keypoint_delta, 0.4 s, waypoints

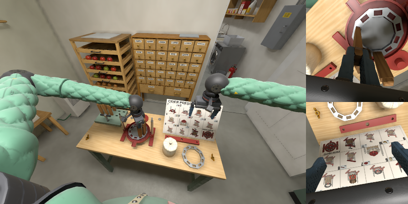R 274 447 380, 0 100 0, -99 0 17, 110. L -97 581 405, 0 100 -1, -45 1 89, 11. Camera 800, 0 67 74, 100 0 0

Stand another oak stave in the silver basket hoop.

R500500500500500499500500499 L500504499505500492495501512
